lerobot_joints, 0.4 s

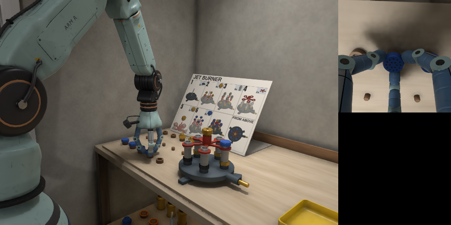R joints -21 32 109 -7 32 -35, 417 171 35, -1 -1 -100, 48 88 -1, 27, tips 0 -23 145, 17 10 145, -19 11 145. Torso joints 255. Camera -91 -538 379, 63 74 -23, 76 -65 0
{"j1.pos": -21.2, "j2.pos": 31.6, "j3.pos": 108.8, "j4.pos": -6.6, "j5.pos": 32.1, "j6.pos": -34.7, "grip.pos": 19, "thumb_x.pos": 0.0, "thumb_y.pos": -22.6, "thumb_z.pos": 145.3, "index_x.pos": 17.0, "index_y.pos": 10.2, "index_z.pos": 144.9, "middle_x.pos": -18.6, "middle_y.pos": 10.8, "middle_z.pos": 144.9, "t1.pos": 255.0}

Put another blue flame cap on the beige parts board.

{"j1.pos": -21.2, "j2.pos": 32.0, "j3.pos": 108.7, "j4.pos": -6.6, "j5.pos": 31.8, "j6.pos": -34.6, "grip.pos": 9, "thumb_x.pos": 0.0, "thumb_y.pos": -23.6, "thumb_z.pos": 145.3, "index_x.pos": 15.9, "index_y.pos": 10.2, "index_z.pos": 144.9, "middle_x.pos": -17.6, "middle_y.pos": 10.8, "middle_z.pos": 144.9, "t1.pos": 255.0}
